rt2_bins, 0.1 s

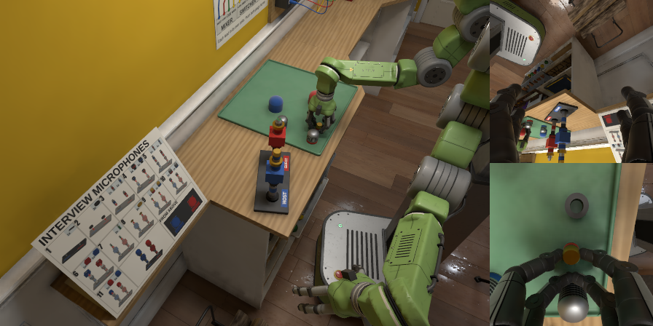R 350 -172 29, 0 0 -100, -95 30 0, 16, tips 18 -16 146, 18 16 146, -18 6 146, -18 -4 146. L 304 503 179, 26 -43 -87, 85 52 0, 126, tips 18 74 147, 18 -74 147, -18 -74 147, -18 74 147. Base. Camera 435 830 946, 12 -64 -76, -98 -20 0

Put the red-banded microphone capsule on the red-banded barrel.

0 128 128 131 128 128 128 252 128 128 128 128 128 128 128 128 128 128 128 128 128 128 128 128 128 128 0 128 128 128 128 128 128 128 128 128 128 128 128 128 128 128
